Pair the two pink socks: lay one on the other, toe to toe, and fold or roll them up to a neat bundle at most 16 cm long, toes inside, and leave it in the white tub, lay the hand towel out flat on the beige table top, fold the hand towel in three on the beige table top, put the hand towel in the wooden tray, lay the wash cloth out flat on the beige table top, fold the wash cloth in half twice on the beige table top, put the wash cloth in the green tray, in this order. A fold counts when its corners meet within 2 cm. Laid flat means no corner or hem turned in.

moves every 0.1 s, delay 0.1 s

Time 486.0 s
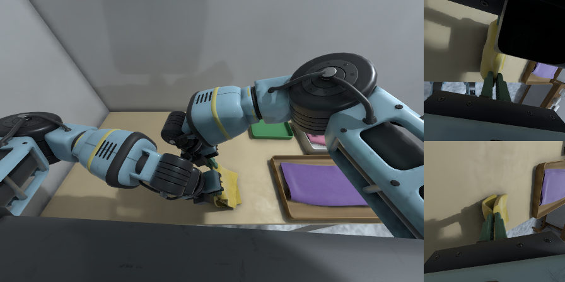C552 R501621309545589495589455508005e543537295 L503620286545589513588454509008e404562295 E503552

R484507499500500505500 L484506499500500505500
R485511498500500505500 L485509498499500505500
R487511500500500505500 L488510498499500505500
R489510500500500505500 L491510498500500505500
R494506500 L495507499
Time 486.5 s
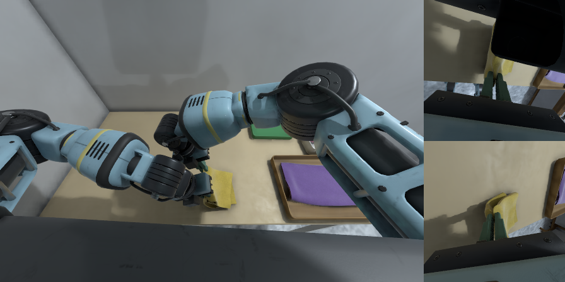C552 R492625308536593495593464508005e540541295 L494624285535593512593464509008e400561294 E503552

R498502500 L498503500500500502500
hold
hold
R505492502500500498500 L505493502500500498500
R511483504500500496500 L509485504500500496500
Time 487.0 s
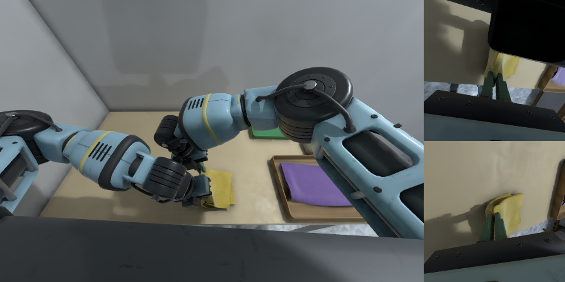C552 R491626308535594495593465508005e539541295 L493625285533594512593466509008e401561294 E503552

R515480504500500496500 L514481503500500496500
R518480503500500496500 L519480501500500495500
R521480502500500494500 L523479501500500494500
R524480502500500493500 L525480502501500494500
R526482502501500493500 L527481501501500493500
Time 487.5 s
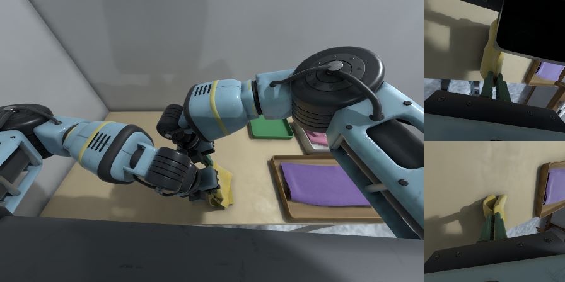C552 R500615310543590495590457508005e545533295 L503615286542590513590457509008e406558297 E503552

R529484502501500493500 L528482502500500492500
R531487502500500492500 L530486502500500492500e516500505
R533489503500500491500 L531490503501500491500
R533492502501500490500 L531493504501500490500
R532496501501500490500 L529496504501500490500
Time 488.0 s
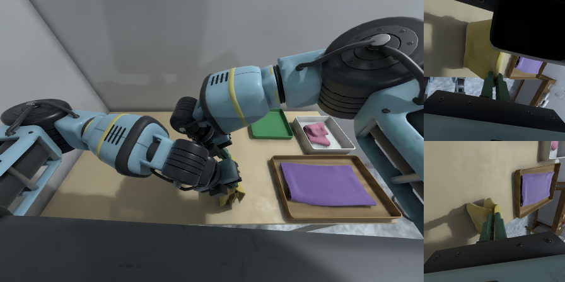C552 R515609311554584496584446508005e552528295 L518608288553584514583445509008e414559300 E503552

R530499502501500491500 L529499503501500491500
R527503502501500492500 L529502503501500493500
R525504502500500494500 L527504503501500494500
R523503502500500495500 L523503502501500494500
R519503502500500495500 L518503502500500495500
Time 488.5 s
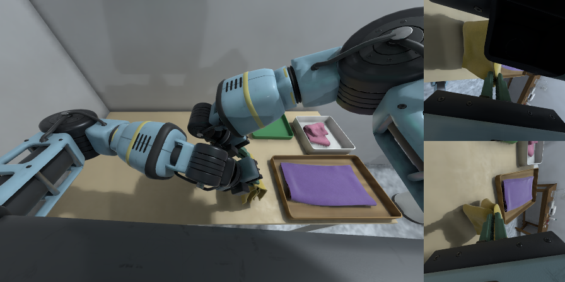C552 R531609312566575497575434507005e557526296 L533608289565575515575434507008e423567300 E503552

R515502502501500496500 L514502501500500496500
R510502501500500497500 L509502501501500497500
R507501500500500498500 L506501500e503502500
L503501500500500499500
L501500500500500499500
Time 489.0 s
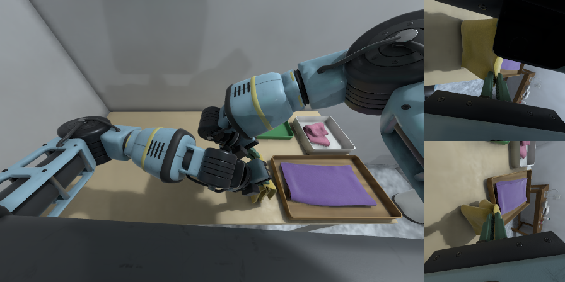C552 R539610313571571497571429506005e560526296 L541609290569571515571430507008e428570300 E503552

hold
hold
hold
hold
hold
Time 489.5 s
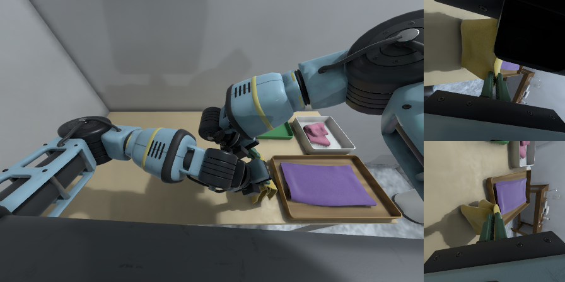C552 R539610313571571498571429506005e560526296 L541609290569570515570429507008e428570300 E503552

hold
hold
hold
hold
hold
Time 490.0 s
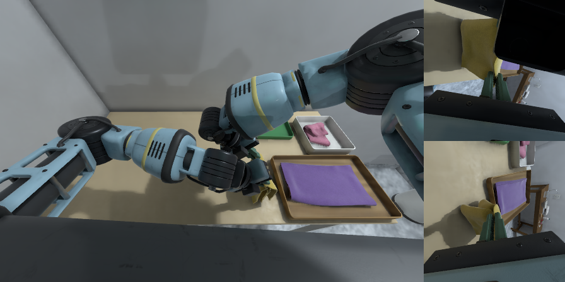C552 R539610313571571498571429506005e560526296 L541609290569571515570429507008e428570300 E503552

hold
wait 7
R497502500 L497502500
R493503500 L493503499
R488504499 L489504498
R485505499 L485505498
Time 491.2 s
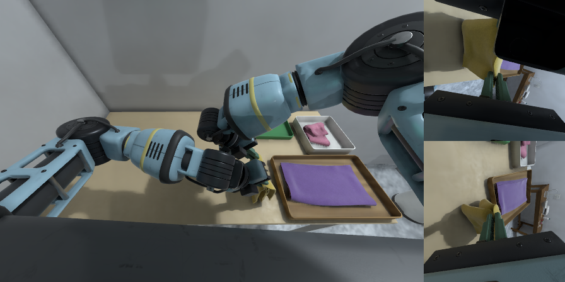C552 R537611313571571498571429506005e558528296 L539610290569571515570429507008e425571299 E503552

R482506499 L482506498
R480506498 L480506498
R479505498 L480505497
R480503500 L481505498e480499496
R481503500e481505498 L482504498
